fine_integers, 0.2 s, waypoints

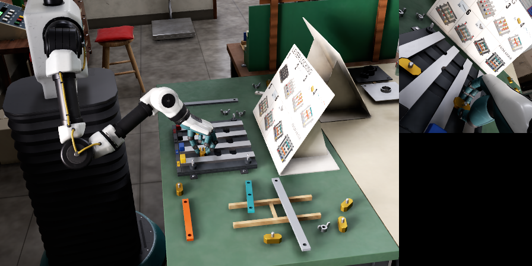R 402 -340 37, 0 -8 -100, 99 -11 1, 15, tips 14 32 124, 23 62 125, 6 61 125, -10 43 56, -22 42 51. Base. Camera 134 -1621 877, 17 84 -51, 97 -23 -5
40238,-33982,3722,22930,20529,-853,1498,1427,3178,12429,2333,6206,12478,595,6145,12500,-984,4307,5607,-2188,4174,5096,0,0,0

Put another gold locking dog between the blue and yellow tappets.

40203,-33997,3364,23134,20688,-393,19,1563,4785,11928,2243,5475,12226,548,5201,12103,-1000,4291,5595,-2152,4175,5086,3,7,2
